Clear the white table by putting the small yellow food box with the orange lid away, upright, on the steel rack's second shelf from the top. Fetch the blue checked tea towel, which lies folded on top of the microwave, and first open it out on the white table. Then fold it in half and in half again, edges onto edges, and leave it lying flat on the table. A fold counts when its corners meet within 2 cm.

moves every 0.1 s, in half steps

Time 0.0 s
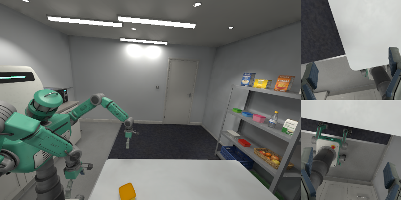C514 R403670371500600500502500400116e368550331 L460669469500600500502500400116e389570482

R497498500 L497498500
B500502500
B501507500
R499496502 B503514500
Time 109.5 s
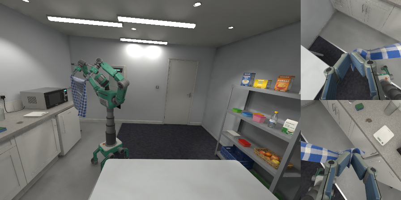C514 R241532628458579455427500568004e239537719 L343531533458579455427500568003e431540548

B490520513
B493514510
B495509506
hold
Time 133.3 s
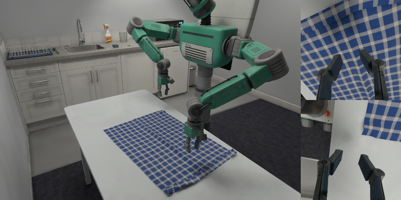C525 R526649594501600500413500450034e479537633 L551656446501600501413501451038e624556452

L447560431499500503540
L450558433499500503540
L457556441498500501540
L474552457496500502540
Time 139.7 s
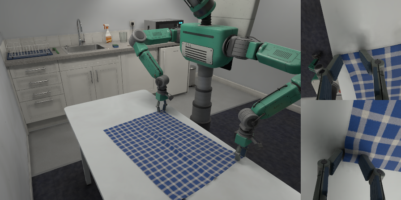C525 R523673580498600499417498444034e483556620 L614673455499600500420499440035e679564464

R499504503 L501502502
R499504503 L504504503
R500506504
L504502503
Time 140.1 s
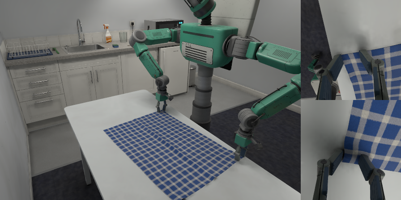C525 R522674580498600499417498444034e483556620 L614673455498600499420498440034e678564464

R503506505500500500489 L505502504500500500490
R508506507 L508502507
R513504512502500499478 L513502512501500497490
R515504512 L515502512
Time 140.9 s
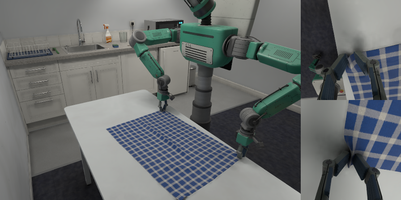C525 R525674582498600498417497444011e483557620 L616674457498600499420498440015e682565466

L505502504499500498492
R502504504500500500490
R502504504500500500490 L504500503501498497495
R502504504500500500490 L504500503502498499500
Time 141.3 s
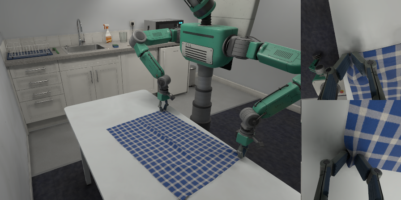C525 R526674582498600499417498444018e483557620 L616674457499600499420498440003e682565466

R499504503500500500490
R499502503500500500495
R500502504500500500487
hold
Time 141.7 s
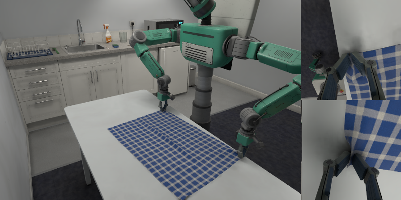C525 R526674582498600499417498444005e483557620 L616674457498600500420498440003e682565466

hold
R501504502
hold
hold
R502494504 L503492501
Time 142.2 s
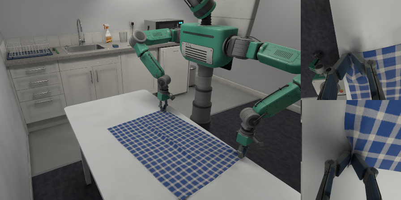C525 R526674582498600499417498444004e483557620 L617674457498600500420498440003e682565466

R505482504502500499500 L503480501499502498500
R510460506 L500456500499504498500
R513436507501502497500e499452507 L498436501501504497500
R516416510e498440514 L497416499502504499500
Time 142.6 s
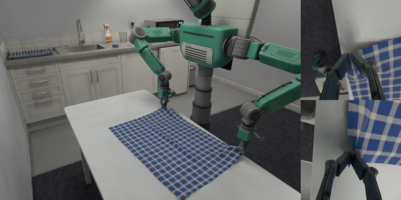C525 R528665583499600500416499445003e483551621 L616664456500600500419500441003e687566469

R519406511501502497500e500434518 L497406499501506497500
R519398511503502496500e502424521 L497396499501506497500
R519392511503504496500e507420523 L497392499501506497500
R519388511503504496500e508420529 L497386499503506496500
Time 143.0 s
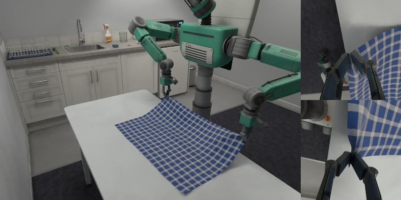C525 R531644585501600500415501447003e483535626 L616644455501600500417501445003e694567476

R520386512503504496500e511426535 L499384498503506496500
R520386512503504496500e508428543 L496384497503506496500
R520386512503504496500e511434544 L496384497503506496500
R519390511503502496500e511440544 L497386499502506495500
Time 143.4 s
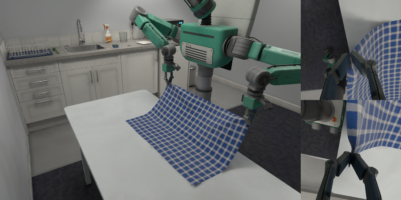C525 R535621587503600502414503449003e485520635 L616621455503600502415503448003e696568477

R518398509503502496500e511452539 L499394498502506495500
R516430510503502496500 L497428499503504496500
R513472507503502496500 L497470499503502496500
R507526505503502496500 L498524501503502496500
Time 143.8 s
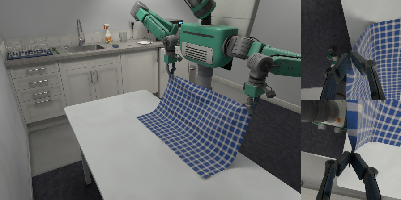C525 R538610588505600503414506450003e486512641 L615609454505600503413506450003e693567475

R504568503503502496500 L500568500
R500596500503500496500e488560450 L497594499501500497500
R494602496500500496500e484572455 L492600497501500497500
R477596489502500495500e481576467 L477594489502500495500
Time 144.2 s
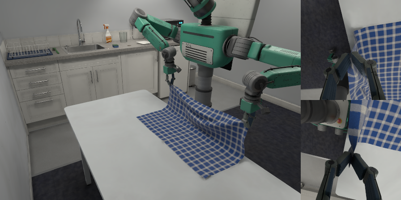C525 R538629587508600505414510451003e484523633 L614629453508600505413510451003e692566473

R456582480504500494500e478570484 L458580479504500494500
R436568467504500491500e477570498 L439566468504500491500
R423558459503500489500e477568507 L424556460504500491500
R416554455505500488500e480572506 L416550455503500489500
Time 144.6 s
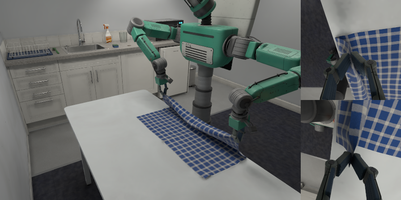C525 R524644580515598509415518451003e479537632 L601644446515598509414517451003e673561461

R416552455506500490500e487572497 L416548453506500490500
R423544459504500491500e494566492 L422542457504500491500
R434538464503500492500e497560490 L433536465503500492500
R453526474502502495500 L452524477502500495500
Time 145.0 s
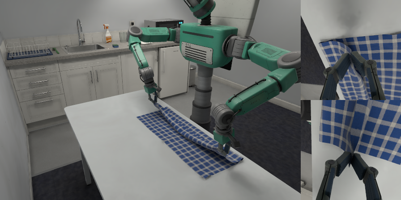C525 R509653571522597513416526452003e477551632 L585653437522597512416525452003e647558453

R472516485501500497500 L473514487
R488504495500500500500 L490504494500500500500
hold
hold
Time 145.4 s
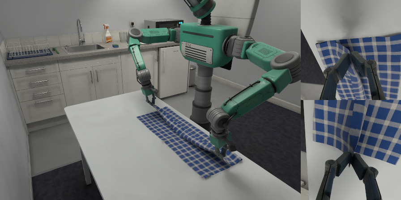C525 R506655570523596513416526452003e477554631 L583655435523597513416526452003e640559452

hold
hold
hold
hold
L504496503
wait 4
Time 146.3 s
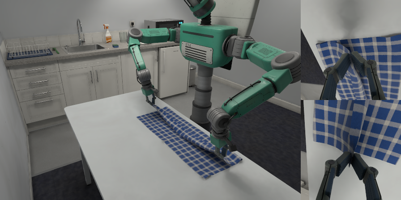C525 R506655570523596513416526452003e477554631 L583655435523597513416526452003e641558452

R493504499501500497500 L493502499
R481512494502500495500 L484510495501500497500
R466526486504500491500 L469524487502500495500
R452536480505500488500 L454534481504500494500
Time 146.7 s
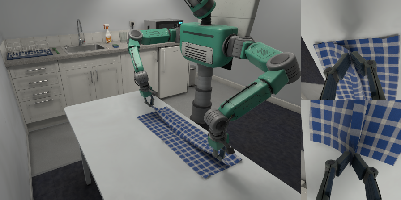C525 R502658568526595515417530453003e478558630 L580657434524596514417528452003e634560451

R441542476507500487500 L447540475504500494500e404544506
R440544475507500487500 L444540475504500494500
R449540479507500487500 L452538477503500492500
R457534482505500488510 L458532479503500492510
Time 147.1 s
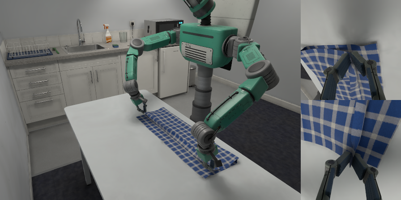C525 R491667563536591520421541455003e482572624 L569667428530594517418534453003e615568454

R466526486504500491504 L469524487503500492504
R478516491504500494516 L478514491504500494516
R487502496503500496500 L487502496
R492494497500500500525 L492492497500502500525
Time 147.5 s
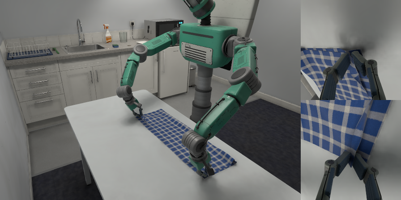C525 R485671560541588523424547456006e488580618 L563671425534592520420539454012e603575458

R493492499496500506500 L493490499497502504500
R492494497493500513523 L493492499495500507524
R490498498489502522500 L492496497491500513500
R489500497485502528500e481472523 L490500494488500520500
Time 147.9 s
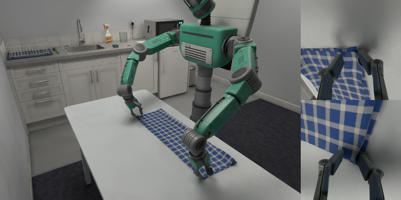C525 R483671559534592519420539454030e486577619 L561671424530594517418534454030e605574457

R483500493481500532500 L484500490486500525500
R476500488481500532500 L477500489484500526500
R466496482481500532500 L465496484483500529500
R461488482482500531503 L460486480483500529503e520498494
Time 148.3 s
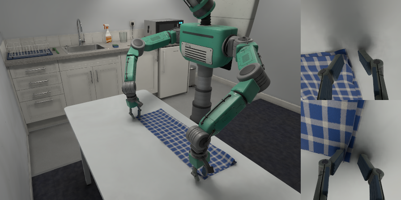C525 R478671556512599507414514451030e482570623 L556671421512599506414514451030e611570455

R474462489487500522500 L473460487487500522500e531488491
R492434497491500513505 L495434498492500515504e538466487
R508412507 L511410508e547454487
R519406515499500503500 L519402515499498503503
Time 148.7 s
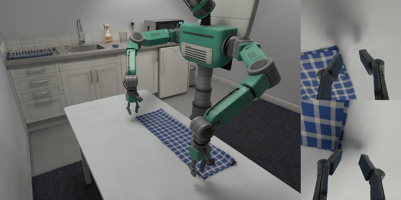C525 R475660554500600500413500451035e480557625 L553660420500600500413500451034e620563452

R518424513 L518422513
R513448509e498470510 L513448509
R507476505e498496505 L507476505
hold
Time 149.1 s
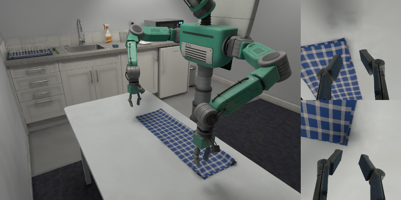C525 R478649556500600500413500451035e479548628 L556649421500600500413500450036e627557452

hold
hold
R507498505500504500500 L497496513500504500500
R516498510500508500500 L489496526500510500500
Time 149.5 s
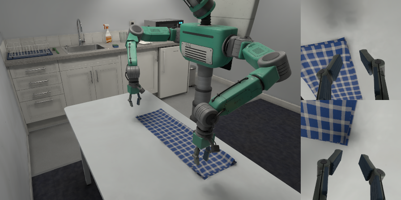C525 R478649556500600500412500452035e479549628 L556649422500600500413500451036e627557452

R530500519500518500500 L475496549500518500500
R543502527500526500500 L466498569500524500500
R555502533500534500500 L456500590500530500500e468502503
R561502536500536500500e504482498 L450500600500534500500e460504505
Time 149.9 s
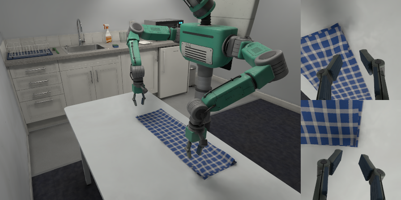C525 R486650560500600500406500467035e479544629 L549649434500600500406500466036e623556452

R566502536500538500500e506482495 L446500606500536500500e452504507
R566504536500540500500e507484492 L447500603500536500500e446502512
R566504536500540500500 L447500603500538500500e441500512
R567504538500540500500 L447500603500538500500e434500516
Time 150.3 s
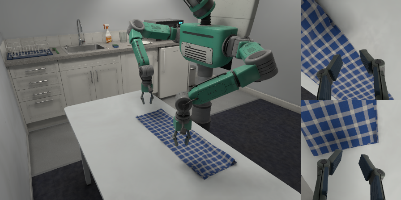C525 R499651567499600500400499494035e481539628 L538650455500600500400500491036e613556454

R567504538500540500500 L447500603500536500500e433502518
R566504536499542498500 L447500603501536502500e432506521
R566504536499542498500 L447500603501536502500e428510526
R566504536500540500500 L445500604500536500500e423510530
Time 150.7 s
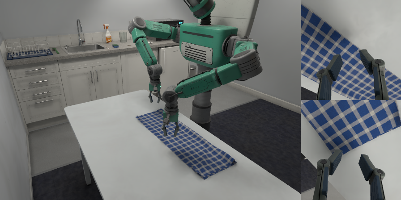C525 R513653574500600499403500523035e484536624 L527651476500600500402500517036e599556458

R560504534502538499500 L445500604500536500500
R555504533502538499500 L447500603500536500500
R542504526500536500500 L447500603501534502500e422512545
R529500517500534500500e504506494 L447498603501532502500e426516549
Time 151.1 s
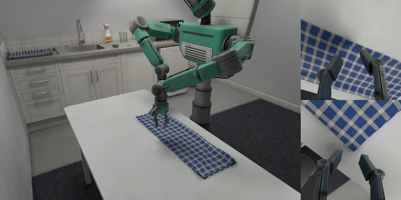C525 R524654580499600500412500547035e486535620 L515652497500600499409500541036e583557466

R516498510500530500500e498508501 L447500603500532500500e427518555
R507496505500528500500e496506502 L445500604500532500500e425516561
R502498504500526500500 L446502606500530500500e430520565
R499498503499526498500 L445500604501530502500
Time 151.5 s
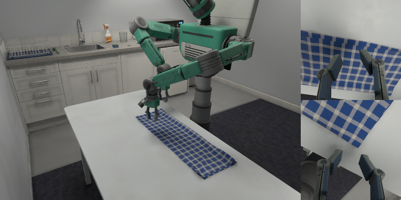C525 R525654581499600500423500564035e486536620 L504652518500600500420501561036e569560478

R501498502499526498500 L447500603501530502500
R501496502500526500500 L446498602501530502500e438518581
R504498503500526500500 L447500603500530500500e444530585
R503498501500526500500 L449502602500530500500
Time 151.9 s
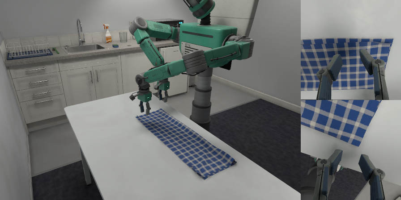C525 R525654581500600500437500577035e486536621 L493653539500600500435500576036e556563494

R501500502500524500500 L453504593500526500500
R500496500500520500500 L458498580501522502500
R501496502500514500500 L471498557501516502500
R503498501500510500500 L485498537501512502500e489518535
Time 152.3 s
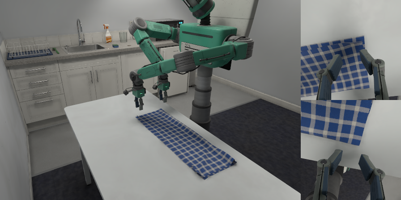C525 R525654582500600500449500586035e485537621 L484654556501600500449500586036e548567511

R503498501 L494496514
hold
hold
hold
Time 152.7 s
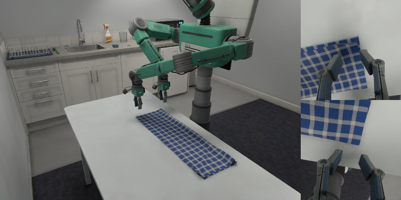C525 R525654582500600500451500587035e485537621 L483654558500600500451500587036e548568512

hold
L504498498
R504496498 L503498496
L503498496
hold
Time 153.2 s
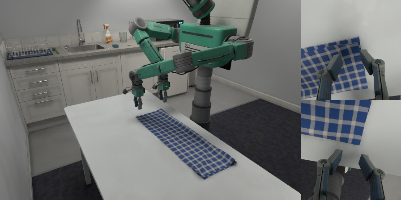C525 R525654581500600500451500587035e485537621 L483654557500600500451500587036e548568512

L504498498
hold
R502500499 L503500501
R500512500498500501500 L505510504498500501500
R494530501 L507528510497500499500
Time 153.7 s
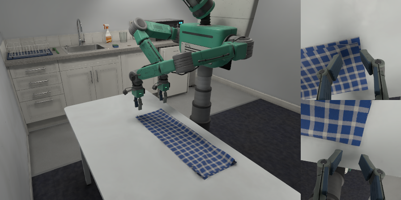C525 R525656581500600499451501587035e485537621 L483656558500600500451500587036e548569512

R487554502497500499500e486550503 L508552516496500497500
R482570500496500497500 L505568518495500498500
R487566500 L497564513
R494550501497500499500 L492548502
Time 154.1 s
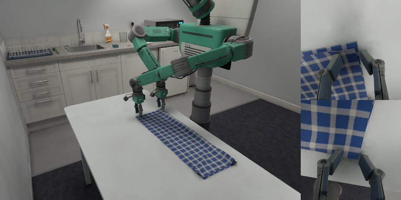C525 R522669581502600498451503587035e483548620 L483669560502600497451504587036e547576520

R500530500 L491530496
R503518501 L495516494e503528514
R502506499499500503500 L498504496
hold
